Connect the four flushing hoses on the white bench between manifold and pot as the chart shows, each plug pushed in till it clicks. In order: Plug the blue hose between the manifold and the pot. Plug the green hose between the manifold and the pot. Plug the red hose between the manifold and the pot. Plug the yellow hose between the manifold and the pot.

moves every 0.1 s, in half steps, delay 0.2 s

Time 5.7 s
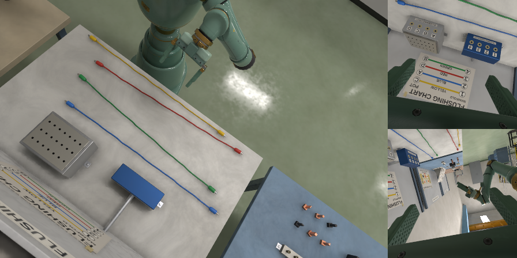C569 R413681439576530443561498580110e401701525 L522680356448568448577512438110e596699395

hold
B501503501
B504511505
L502500498 B508521510
R505500492 B511532515
B514542519
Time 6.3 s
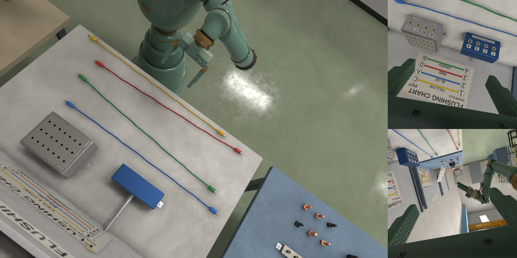C569 R414680436577529443560498580110e402701522 L524680355448568448578512439110e597699393

B517550522
B519556525
B521562528
B522565529
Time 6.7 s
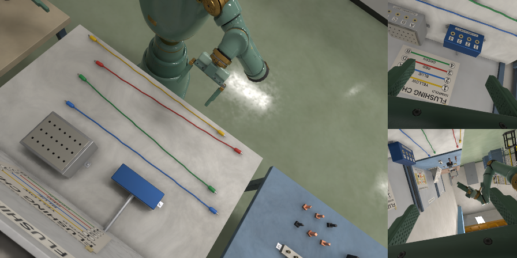C569 R426681412580530448555498583110e408701500 L541680337451568445581512443110e610699382

B522566529
B522565529
R500498504 B521562528
B519556525
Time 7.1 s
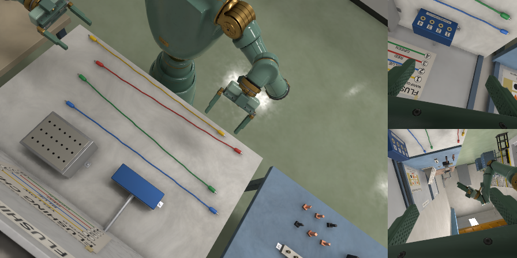C569 R446681378584530455548498588110e419701465 L566680313456568441586512450110e630699364

B517550522
B514540519
B510531514
B507521509
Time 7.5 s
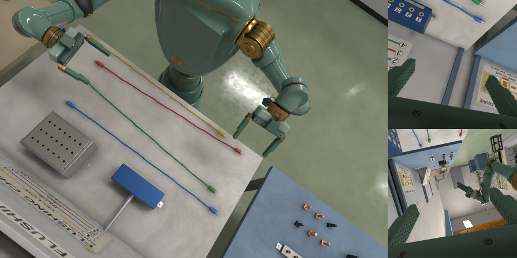C569 R464681351587530461542498591110e432701435 L589680294460568438589513456110e650699350

hold
L498498504
hold
hold
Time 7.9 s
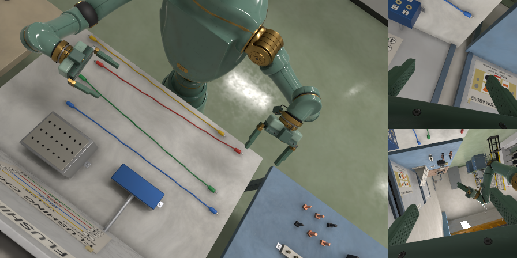C569 R471681343588530463539498592110e438701423 L597681289462568437590513459110e658699344

hold
hold
L498498500
L494496497500500502500
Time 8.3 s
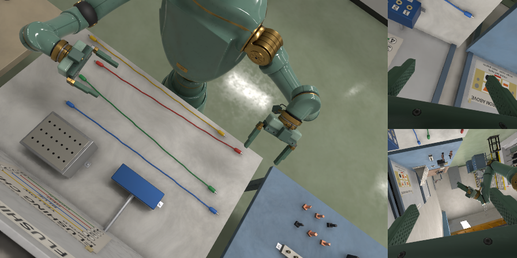C569 R470681343588530463540498592110e438701424 L596680289462568437590513459110e658699344

L493496491498498504500
L489496485497496506500
L484494478495496508500
L476492474495494510500e495494487
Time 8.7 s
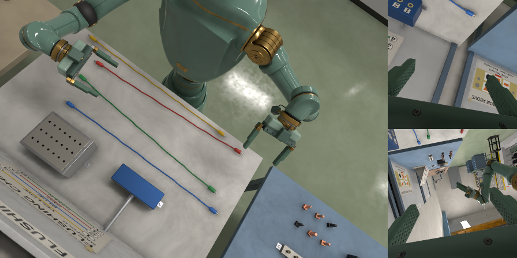C569 R470681343588530463540498592110e438701424 L595680288461567436590514459110e658699344

L473490467493494511500e495492487
L472486461489494511500
L468484457487492513500
L463480452485492515500e488492479
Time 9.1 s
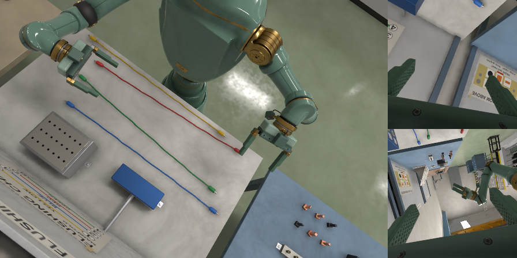C569 R470681344588530463540498592110e438701424 L590678282460562432591518462110e657698341

L461478448481494514500e490488481
L459474446477494514500e488492481
L457470444473496513500e484490478
L453468443469498511500e488488479
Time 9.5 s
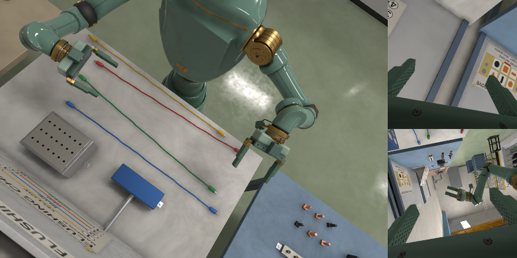C569 R470681343588530463540498592110e438701424 L582675271458550424591523465110e655695337

L451466447463500508500e486486479
L449462451459502504500e486486479
L446462458456508502500e488484481
L441462468452514497500e492482483
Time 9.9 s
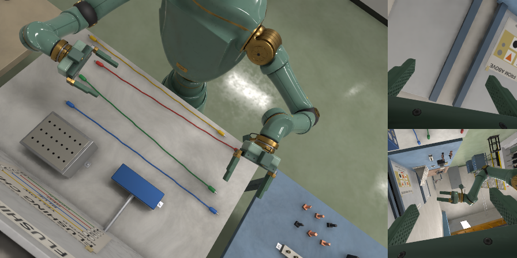C569 R470681343588530463540498592110e438701424 L573668259457529414590520462110e652691332

L438470478451518491500e493480485
L435478490449522487500e493474485
L431492503450528479500e501474490
L430512515451534471500e499472490
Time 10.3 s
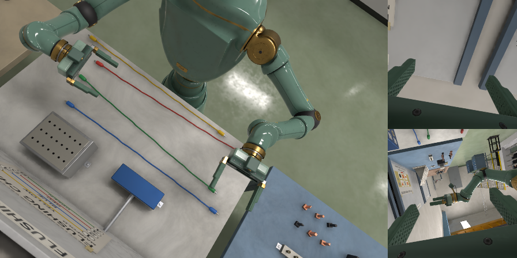C569 R470680343588530463540498592110e438701424 L561661252450502413587502450110e650687328

L433532526453538465500e503472494
L438560536458542458500e504472496
L446584543463544450500e504474496
L455608550469548447500e502478496
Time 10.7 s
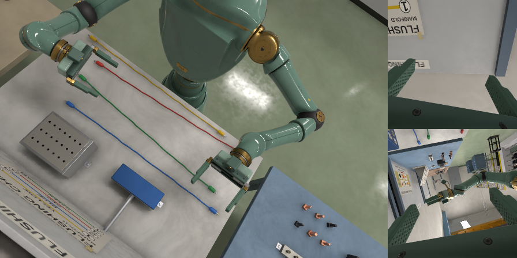C569 R470680343588530463540498592110e438701424 L547665255430488430569465437110e649682326

L462622555477550444500
L470634559486552442500
L476636562492554441500e481498484
L484636561498552438500
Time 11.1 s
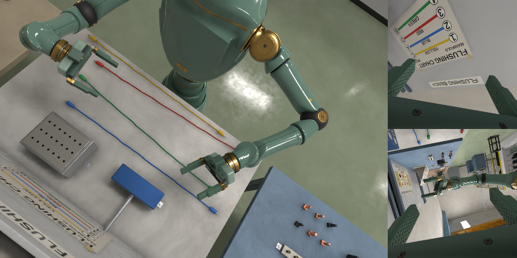C569 R470681343588530463540498592110e438701424 L537688265410507458527432431110e649677325

L497632550502544434500
L512622539503538432500
L530612525503532430500
L543598508501522428500
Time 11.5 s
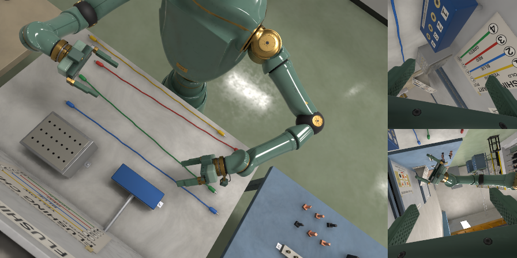C569 R470681343588530463540498592110e438701424 L534716277412547489472432432110e644677320

L557580492499514428500
L567562476495506429500
L574542463491498431500
L577522455488492437500
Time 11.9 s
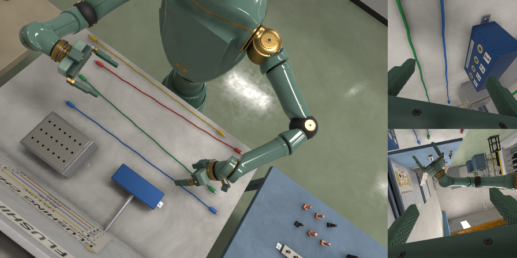C569 R470681343588530463540498592110e438701424 L544735278445584501433457439110e635674315

L577504451486488440500
L573490451483484444500
L567478452483480450500
L561470456482480458500e469480489
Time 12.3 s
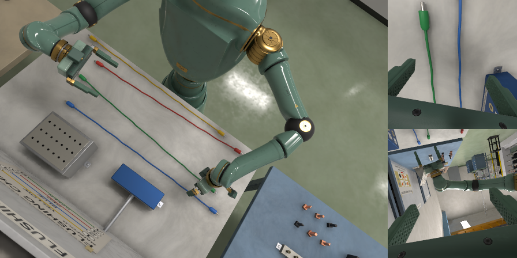C569 R470681343588530463540498592110e438701424 L560740268487599491424485436110e627669311

L552466459481482464500e478486494
L546464466483482468500
L537466473484484474500
L528470479486486481500
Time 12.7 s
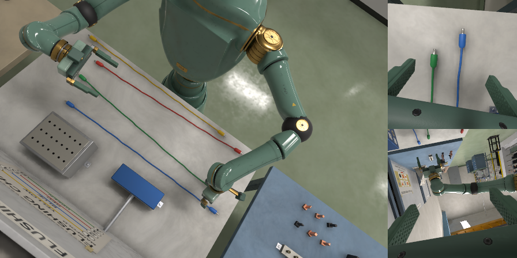C569 R470681343588530463540498592110e438701424 L572734259518596480432498427110e621665309

L522478484489490485500
L515484489493494489500
L507490495
hold
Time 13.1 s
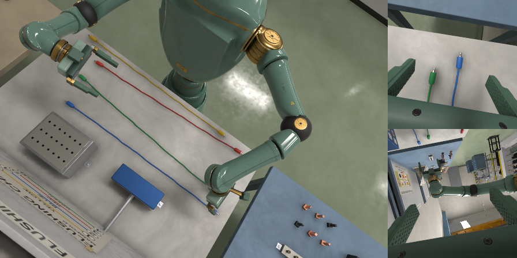C569 R470681344588530463540498592110e438701424 L578729255533591475438500421110e618661308

hold
hold
R488516503505500511500 L498506500
R472534503512502523500 L496512496
R453552505519504536500 L493518491
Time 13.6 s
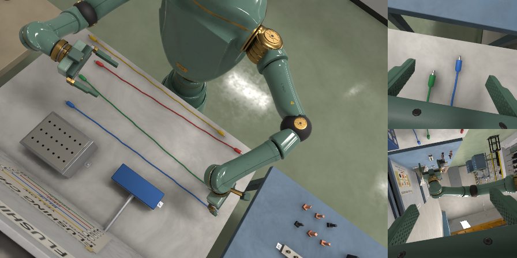C569 R470681343588530463540498592110e438701424 L578728254534590474439500421110e618661308

R443564508522504542488 L493522491500500500486
R437572510524504547500 L493524489
R435576510524504547481 L493522489498500500471
R435578510523504549500 L493524489
